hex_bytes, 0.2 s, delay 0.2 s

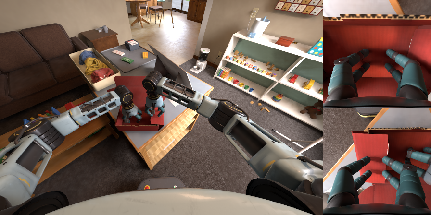R -38 507 353, -1 100 0, -100 -1 0, 25, tips 18 -22 131, 19 19 130, -19 20 130, -19 -21 131. L -174 579 351, 0 100 1, -100 0 0, 36, tips 18 27 130, 19 -25 130, -19 -26 131, -19 27 131. Base. Head -3 53. Camera 1416, 0 80 61, 100 0 0

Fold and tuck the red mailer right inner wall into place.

7FE8057F97E17FF802B838008008008008117FA800800800800800800800800800800800800A94800800800800800800800800800800800800800800800800800
